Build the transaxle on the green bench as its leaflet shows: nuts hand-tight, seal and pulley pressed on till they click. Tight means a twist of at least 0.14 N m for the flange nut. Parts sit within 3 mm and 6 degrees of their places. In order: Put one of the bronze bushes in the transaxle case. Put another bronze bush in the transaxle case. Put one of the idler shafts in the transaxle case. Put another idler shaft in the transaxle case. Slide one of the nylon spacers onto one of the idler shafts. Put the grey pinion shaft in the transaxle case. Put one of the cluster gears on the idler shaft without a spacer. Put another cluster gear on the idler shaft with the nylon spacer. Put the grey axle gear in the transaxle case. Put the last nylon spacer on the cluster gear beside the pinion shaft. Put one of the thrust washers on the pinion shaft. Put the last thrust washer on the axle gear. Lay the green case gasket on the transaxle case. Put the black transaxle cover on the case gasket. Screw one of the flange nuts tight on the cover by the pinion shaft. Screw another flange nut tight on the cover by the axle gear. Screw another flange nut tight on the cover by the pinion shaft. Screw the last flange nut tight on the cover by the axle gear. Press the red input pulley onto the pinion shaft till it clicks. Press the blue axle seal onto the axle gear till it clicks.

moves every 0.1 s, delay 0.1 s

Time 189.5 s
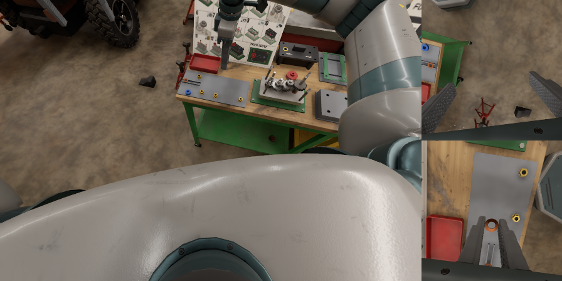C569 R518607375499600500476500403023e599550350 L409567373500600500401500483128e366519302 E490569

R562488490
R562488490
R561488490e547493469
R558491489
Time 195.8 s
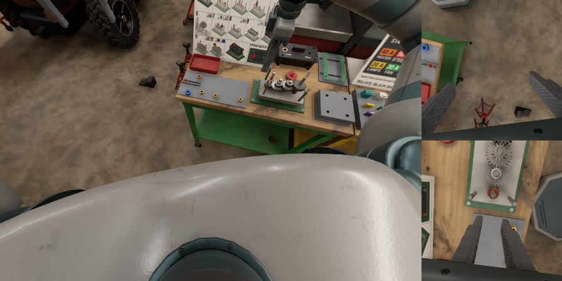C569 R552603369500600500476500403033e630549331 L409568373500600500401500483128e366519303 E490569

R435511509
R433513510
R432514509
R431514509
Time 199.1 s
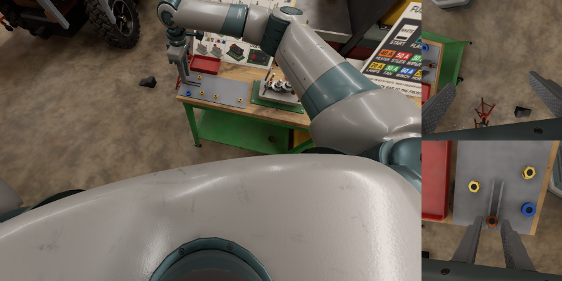C569 R471632383500600500476500403033e552565356 L409569373500600500401500483128e366519302 E490569

R500510498500500500495
R500509500
R500508500
R500506499
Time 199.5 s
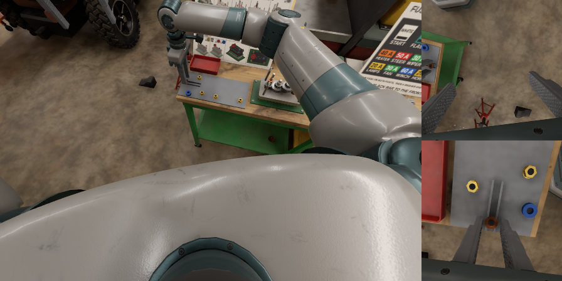C569 R470635383500600500476500403031e551567356 L409569373500600500401500483128e366519302 E490569

R500504499
R501502499
hold
hold
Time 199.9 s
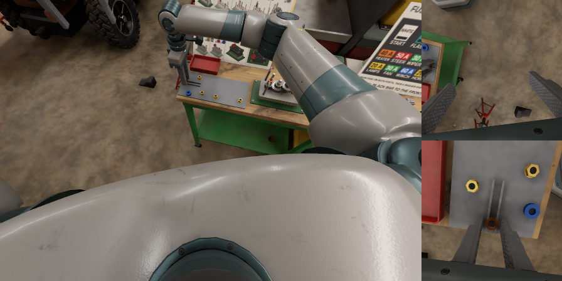C569 R470637383500600500476500403031e551567355 L409569373500600500401500483128e366519302 E490569

hold
R501499499500500500469
hold
hold
hold
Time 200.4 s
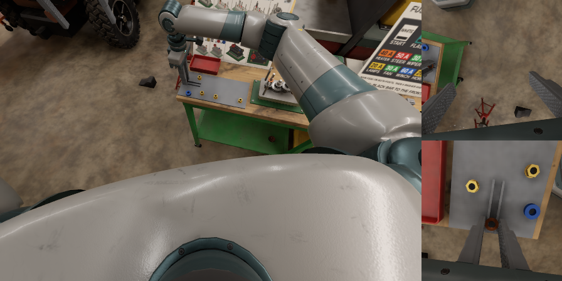C569 R470637383500600500476500403023e551568355 L409569373500600500401500483128e366519302 E490569

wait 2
R501494498
R501487498
R501470499
R504456499
R518450498
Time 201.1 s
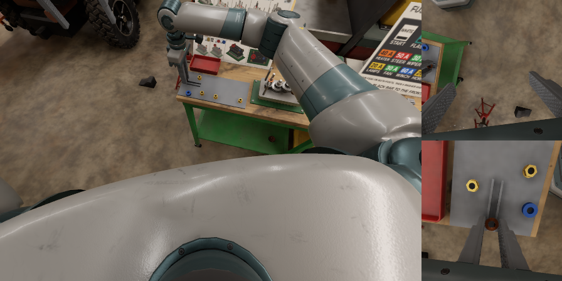C569 R470634382500600500476500403023e551566356 L409569373500600500401500483128e366519302 E490569

R533453495
R545459494
R550464493
R555472492
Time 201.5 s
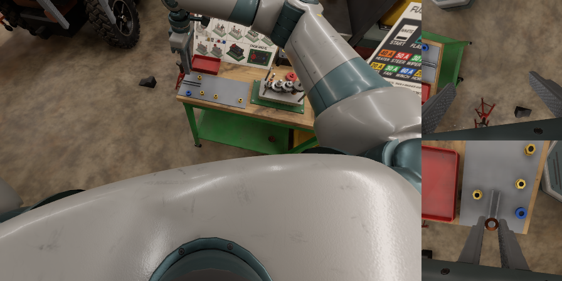C569 R478619382500600501476500403023e560559357 L409569373500600500401500483128e366519302 E490569

R559480491
R563487489
R565490488
R566490487e561495486
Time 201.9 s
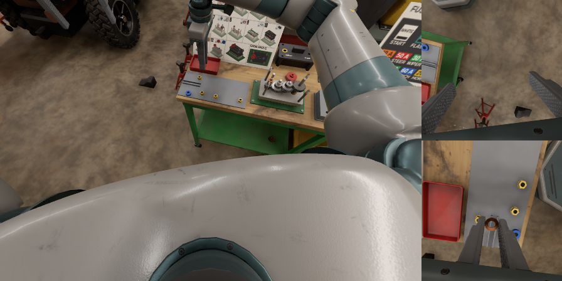C569 R496611379500600500476500403023e577556356 L409569373500600500401500483128e366520302 E490569

R566490486
R565489487
R563488487
R563488488
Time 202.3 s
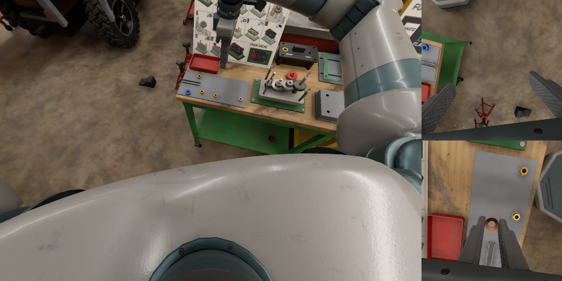C569 R517606375499600500476500403023e597553351 L409567373500600500401500483128e366519302 E490569

R564488488
R565488488
R564490488
R564493487
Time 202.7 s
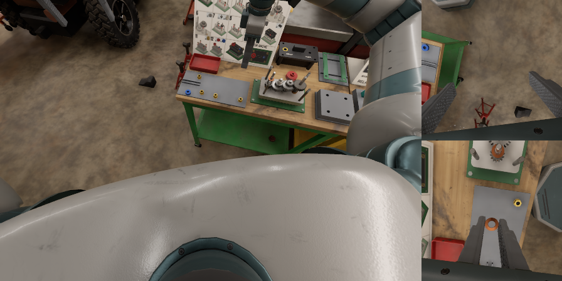C569 R537603372500600500476500403023e616551342 L409567373500600500401500483128e366519302 E490569

R564496486
R565497484e549495457
R565496484
R565497484
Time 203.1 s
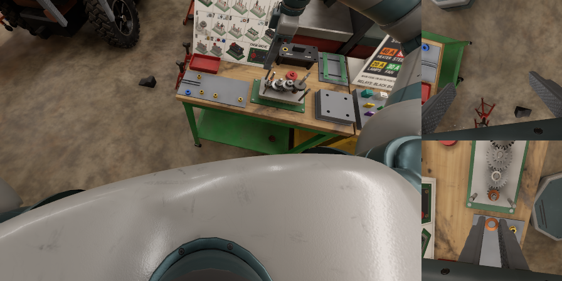C569 R558601368500600500476500403023e632550329 L409567373500600500401500483128e366519302 E490569

R565499485
R564501485
R562502485
R552504486
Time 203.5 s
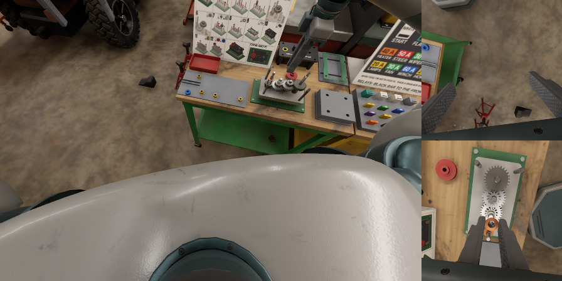C569 R582601362499600500476500403023e649548308 L409567373500600500401500483128e366519303 E490569

R540506489
R525509493
R513511497
R505509498
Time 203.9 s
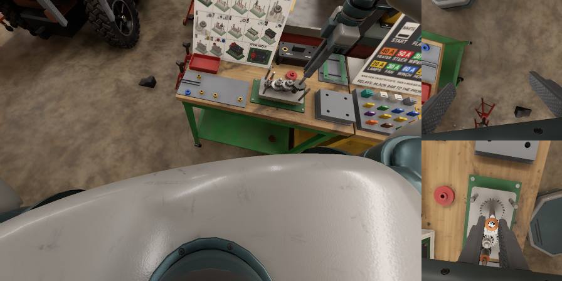C569 R594603360500600500476500403023e654548300 L409567374500600500401500483128e365519303 E490569

hold
hold
hold
hold
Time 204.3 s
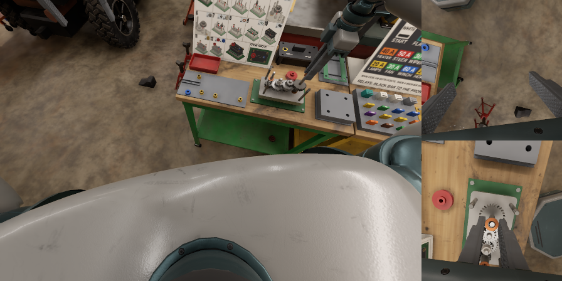C569 R596605359500600500476500403023e655549299 L409567374500600500401500483128e366519303 E490569

hold
hold
R498499499
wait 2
R498498499
hold
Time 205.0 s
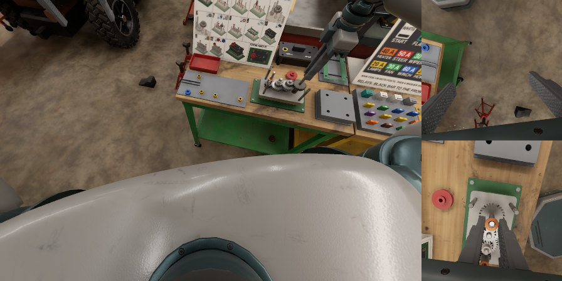C569 R595605359500600500476500403023e654549299 L409567374500600500401500483128e366519303 E490569

hold
hold
R499502498
R499504498
R499504498
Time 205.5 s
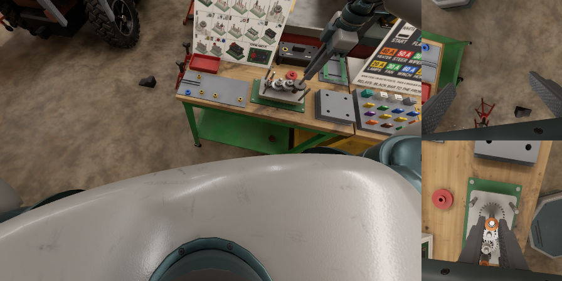C569 R595605359500600500476500403023e654549299 L409567374500600500401500483128e366519303 E490569

hold
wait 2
R499499499
R499500499
R499502499
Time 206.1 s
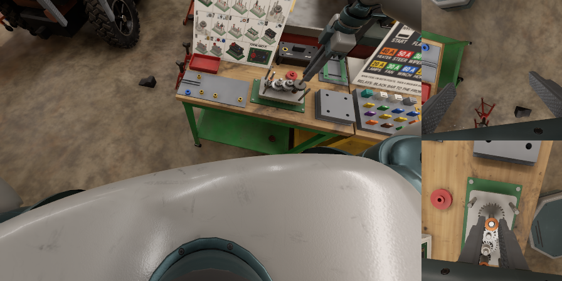C569 R595607359500600500476500403023e654549299 L409567374500600500401500483128e366519303 E490569

R499505499
hold
hold
hold
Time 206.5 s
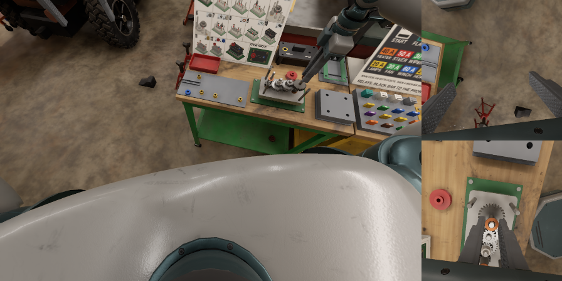C569 R595608359500600500476500403023e654549299 L409567374500600500401500483128e366519303 E490569

hold
R500504499
R500509499
R500513499
R499514499
R499514499
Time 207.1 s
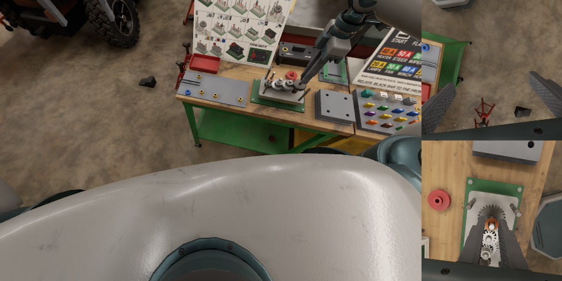C569 R595611359500600499476499403023e654550299 L409567374500600500401500483128e366519303 E490569

R499514498501500500500
R499510498
hold
hold
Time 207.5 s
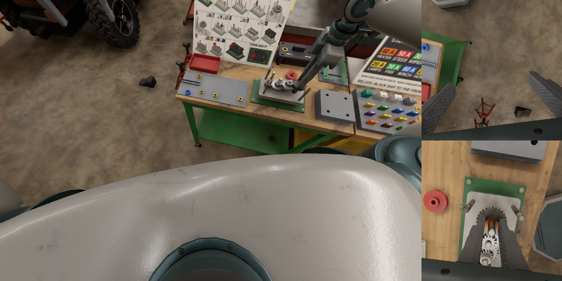C569 R595616359500600500476500403023e655551298 L409567374500600500401500483128e366519303 E490569

hold
hold
R500499499500500500515
R500499499500500500513
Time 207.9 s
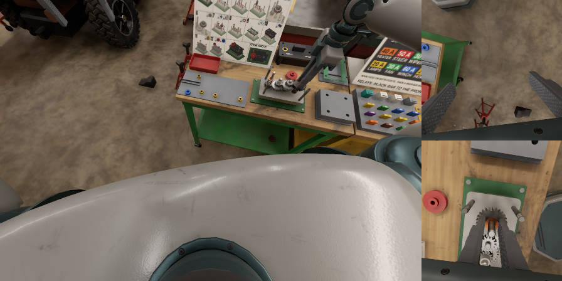C569 R595616359500600500476500403024e655551298 L409567374500600500401500483128e366519303 E490569

hold
hold
R499487499
R500466499
R502452500e499487504
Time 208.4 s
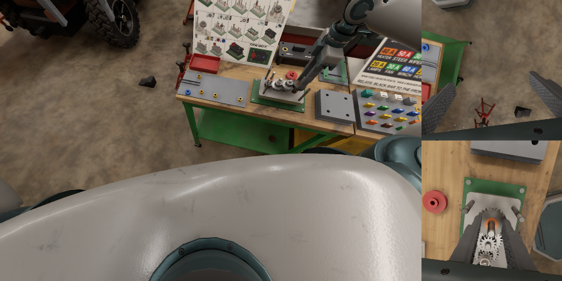C569 R595616359500600500476500403036e655551298 L409567374500600500401500483128e366519303 E490569

R506453501
R508467502
hold
R503493501
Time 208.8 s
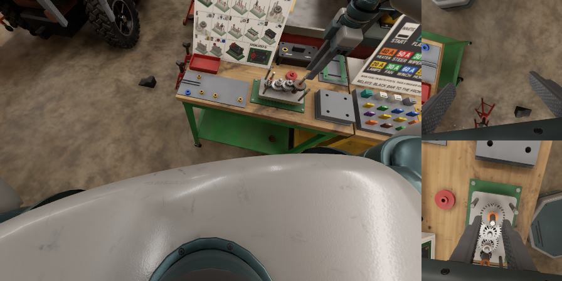C569 R597601360500600500476500403036e655547298 L409567374500600500401500483128e366519303 E490569

hold
R499498499
hold
hold
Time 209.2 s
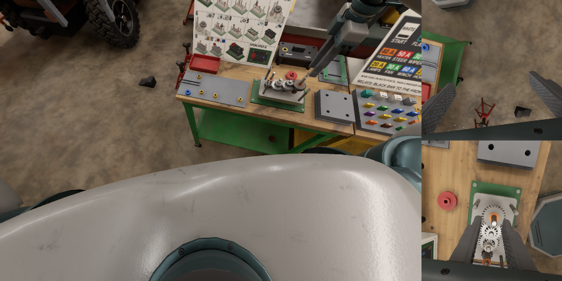C569 R597601360500600500476500403036e655547298 L409567374500600500401500483128e366519303 E490569

hold
R508500503500507500540
R516501508500515500540
R523502513500522500540
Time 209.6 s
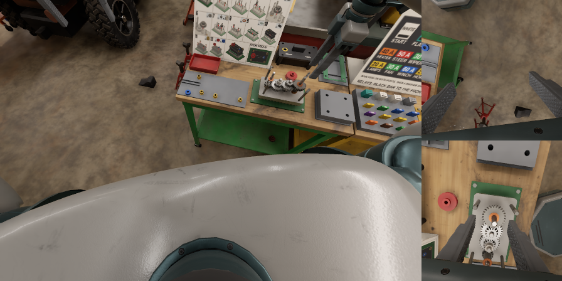C569 R598601361500600500473500404071e655547298 L409567374500600500401500483128e366519303 E490569

R525501516500524500540
R525501517500524500500
R525500517500524500500
R525501517500524499500
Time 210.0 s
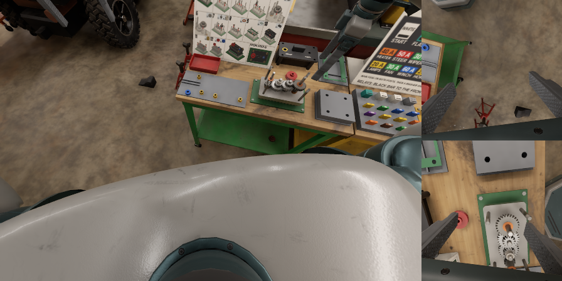C569 R606602366499600500448499414116e655547297 L409567374500600500401500483128e365519303 E490569

R525500517501524499500
R525500517501524499500
R526500517501524499500
R525500516500524500500
